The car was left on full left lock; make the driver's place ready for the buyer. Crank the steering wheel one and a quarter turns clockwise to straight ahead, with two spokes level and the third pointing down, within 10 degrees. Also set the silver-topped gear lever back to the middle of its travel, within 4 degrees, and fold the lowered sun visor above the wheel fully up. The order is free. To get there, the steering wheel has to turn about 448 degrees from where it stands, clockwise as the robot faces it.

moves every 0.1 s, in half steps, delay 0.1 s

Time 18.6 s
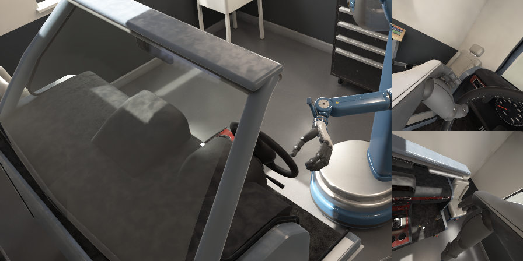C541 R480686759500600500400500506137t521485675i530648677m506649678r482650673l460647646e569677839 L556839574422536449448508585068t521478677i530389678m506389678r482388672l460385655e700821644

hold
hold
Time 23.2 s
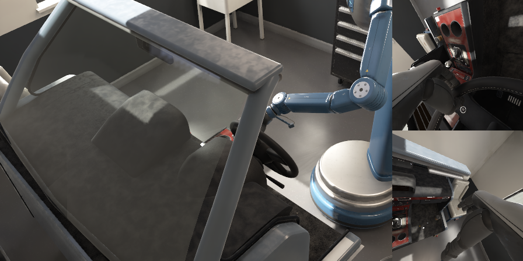C541 R479686759500600500400500506137t521485675i530648677m506649678r482650673l460647646e569677839 L498868633436526428555449433015t520455676i529419678m506420678r482419672l461423655e629783597

L594578458448526449500
L597564446448526449500
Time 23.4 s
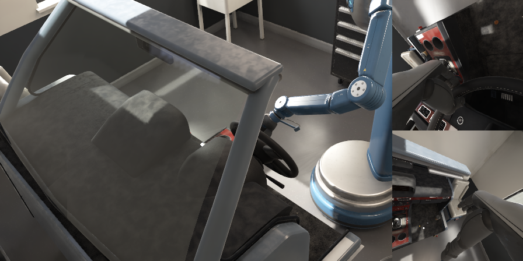C541 R479686759500600500400500506137t521485675i530648677m506649678r482650673l460647646e569677839 L507879629433523430533424444015t521455676i529418678m506420678r482419672l461423655e627781597

L601548435447524448500
L600532426447524448500
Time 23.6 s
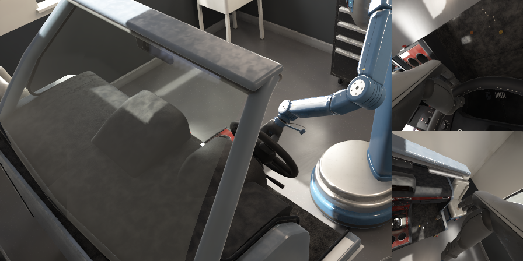C541 R479686758500600500400500506137t521485675i530648677m506649678r482650673l460647646e569677839 L516886623429522433513411457015t521455675i529418678m506419678r482418672l461423655e626779596

L598516419447524448500
L594496413446522450500
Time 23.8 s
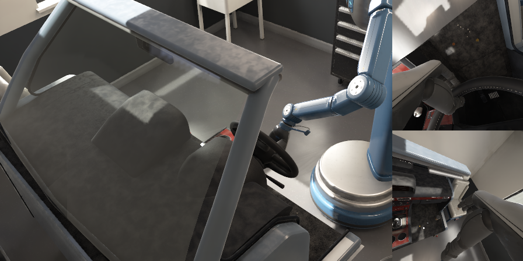C541 R479686758500600500400500506137t521485675i530648677m506649678r482650673l460647646e569677840 L522889618427521435498404471015t521454675i529418678m506419679r482418672l461423655e626776594

L586480410443522451500
L578462410443524451500t504473490i499519493m500510495r501503499
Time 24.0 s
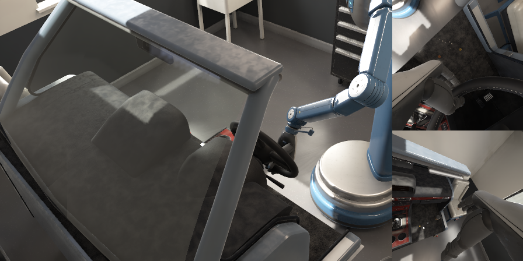C541 R479686758500600500400500506137t521485675i530648677m506649678r482650673l460647646e569677840 L533890606424522438475403496015t520454675i529417679m506419679r482417672l460422656e626773592

L571448413445522452500e496462482
L557438421448520457500
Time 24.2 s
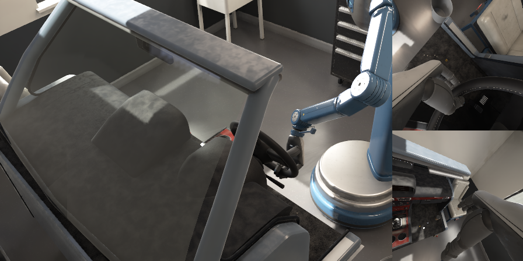C541 R479686758500600500400500506137t521485675i530648677m506649678r482650673l460647646e569677840 L540887596422524442459411519015t520453675i529417679m506418679r482417672l460422656e627770590

R506498507 L543436435454518462500
L533442452464514472500
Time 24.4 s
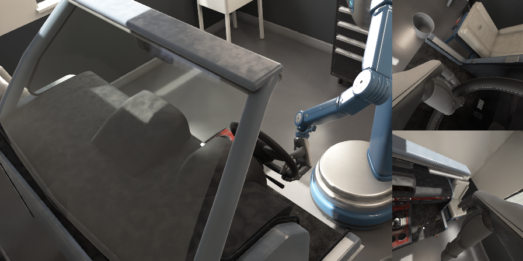C541 R480686758500600500400500506137t521485675i530648677m506649678r482650673l460647646e569677840 L545881588421526444448423538014t520453675i529417679m505418679r483416672l460421656e628765587

L522452470473508481500
L512470490484502492500
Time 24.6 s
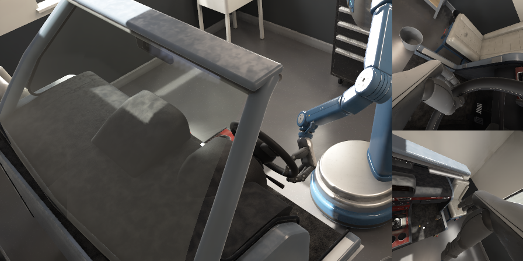C541 R480686758500600500400500506137t521485675i530648677m506649678r482650673l460647646e569677840 L547877582421528446443434549015t520453675i529417679m505418679r483416672l460421656e629761585

hold
L505490508499498502500
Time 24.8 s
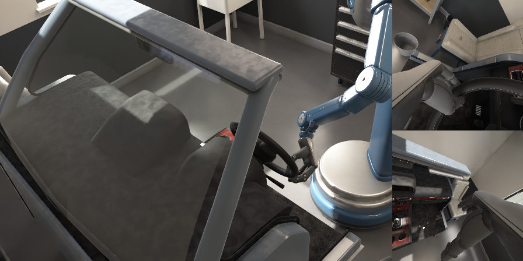C541 R480686758500600500400500506137t521485675i530648677m506649678r482650673l460647646e569677840 L548875581421528445442439553014t520453675i529417679m505418679r483416672l460421656e629760584

hold
hold
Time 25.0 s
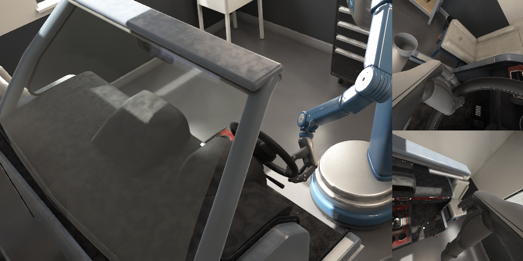C541 R479686758500600500400500506137t521485675i530648677m506649678r482650673l460647646e569677840 L548875581421528445442439553014t520453675i529417679m505418679r483416672l460421656e628761585

L508490512t503480494i500515495m501508497r500502499
L510490512t501493498i500505498m500503499r500501500l500501500
R506496507 L510490512t500501500i499500500m500500499r500499500l500499500
L510490514i499500500m500500499
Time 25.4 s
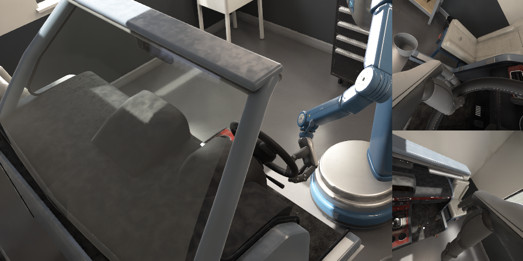C541 R479686758500600500400500506137t521485675i530648677m506649678r482650673l460647646e569677840 L548875581421528445442439553015t520454675i530417679m506418679r482416672l460421656e628761585

L512490515i500500499m500500499l500499500
L512492513t500501500i500501499m500501499r500500499l500499500
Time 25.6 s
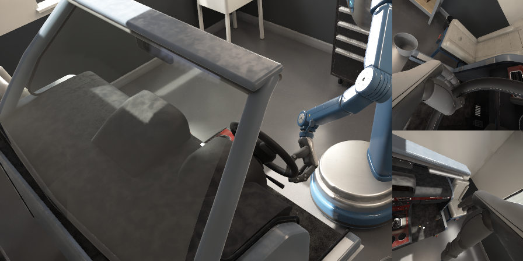C541 R479686758500600500400500506137t521485675i530648677m506649678r482650673l460647646e569677840 L548874581421527445442438553020t520455675i529413680m505415680r482414673l460419656e628760585

L514492514t500503500i500501499m500500499r500499499l500497500
L516492519501498503500t501507500i500496499m500495498r500495499l501493499
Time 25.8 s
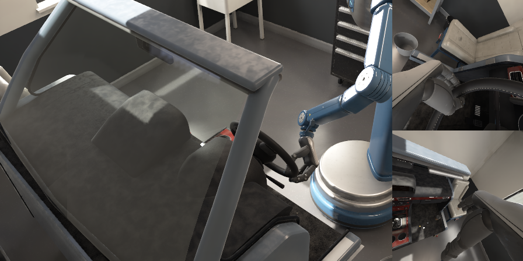C541 R480686758500600500400500506137t521485675i530648677m506649678r482650673l460647646e569677840 L549874582421527445442438553023t520456676i529411679m505413680r482412673l460419656e629760584

L524496534508496507500t501511500i501491498m501493496r501493499l501489499
L527506553517492513500t502513501i501489498m501491496r501487499l498483499
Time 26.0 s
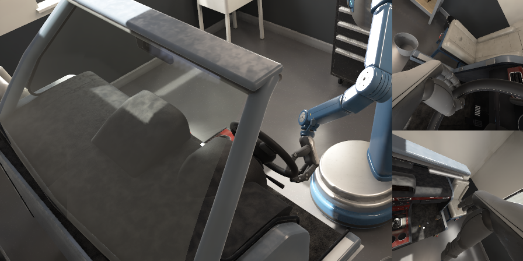C541 R480686758500600500400500506137t521485675i530648677m506649678r482650673l460647646e569677840 L550874582421527445442438553029t520459676i529408680m505409680r482410673l460416656e629760584

L520522572528486523500t501511501i501488498m501487497r500488500l501486500
L503538584537480533500t500510501i500490500m500487500r499489501l501485500
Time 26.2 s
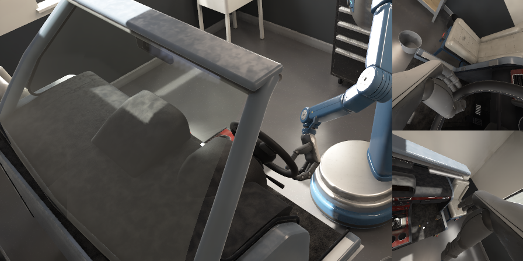C541 R480686758500600500400500506137t521485675i530648677m506649678r482650673l460647646e569677840 L553874587421526444444433548042t521467676i530402678m506404677r483404672l460407655e630761584

L479546590545478540500t500509500i500492500m500490501r499491501l501486500
L460544590548476543500t500508500i500494501m500494501r500492500l500488500
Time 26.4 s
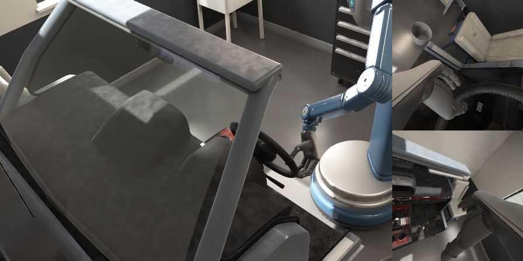C541 R480685759500600500400500506137t521485675i530648677m506649678r482650673l460647646e569677840 L553878595422524442449422535058t521473677i530394677m506394676r482396672l461397655e630764586

L448534588550476544500t500504500r500495500
R506498502 L440524589552478545500t500501500i500499500e485530524
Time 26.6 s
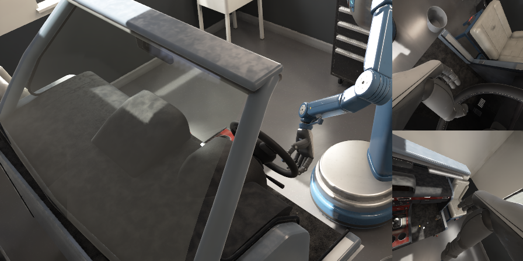C541 R480686759500600500400500506137t521485675i530648677m506649678r482650673l460647646e569677839 L549883604424522439460410517067t521479677i530390678m506390677r482390673l461388655e629769589

L435510589552478543500t500499500
L429496587552478543500t500498500
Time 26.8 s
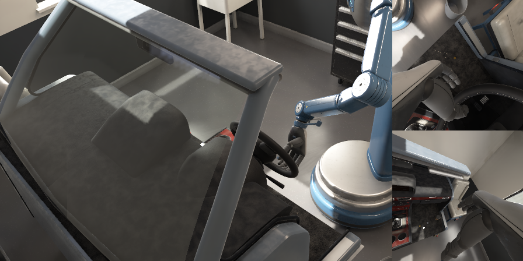C541 R479686758501600500400501506137t521485675i530648677m506649678r482650673l460647646e569677839 L544885611426521436471404503070t521480677i530389678m506389677r482388673l461386655e628772591

L427480582552478545500
L424470574552478545500
